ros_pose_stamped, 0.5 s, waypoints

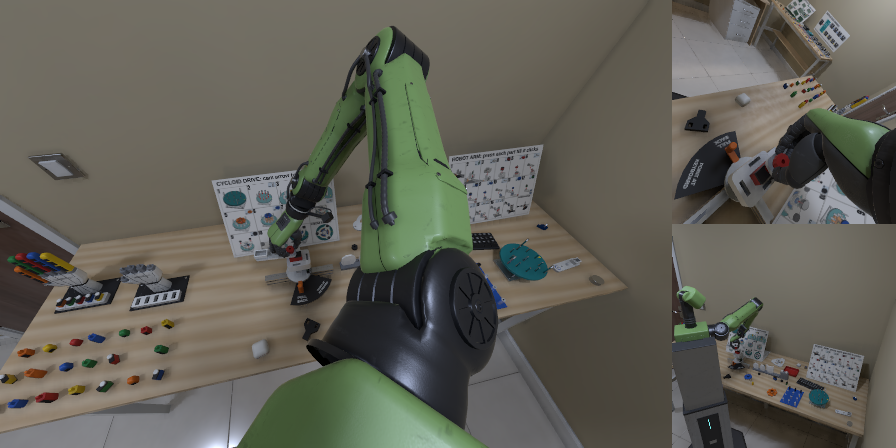R 407 -311 194, 5 -12 -99, 41 91 -9, 17, tips 15 30 124, 24 62 125, 6 63 125, -10 40 64. Base. Head -58 50. Camera 91 -66 757, 34 -54 -77, -85 -53 0
pose: {position: {x: 0.4073, y: -0.3106, z: 0.1935}, orientation: {x: 0.207, y: 0.976, z: -0.052, w: 0.035}}
gripper: {position: 0.0173}
thumb: {thumb_x: 0.0153, thumb_y: 0.0302, thumb_z: 0.1243}
index: {index_x: 0.0240, index_y: 0.0622, index_z: 0.1255}
middle: {middle_x: 0.0058, middle_y: 0.0628, middle_z: 0.1250}
ring: {ring_x: -0.0097, ring_y: 0.0402, ring_z: 0.0639}
base: {forward: 0.0000, left: 0.0000, turn_left: 0.000}
head: {pan: -1.011, tilt: 0.873}

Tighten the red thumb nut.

pose: {position: {x: 0.4083, y: -0.3111, z: 0.1942}, orientation: {x: 0.380, y: 0.925, z: -0.010, w: -0.001}}
gripper: {position: 0.0016}
thumb: {thumb_x: 0.0161, thumb_y: 0.0446, thumb_z: 0.1197}
index: {index_x: 0.0230, index_y: 0.0542, index_z: 0.1235}
middle: {middle_x: 0.0055, middle_y: 0.0564, middle_z: 0.1224}
ring: {ring_x: -0.0097, ring_y: 0.0402, ring_z: 0.0591}
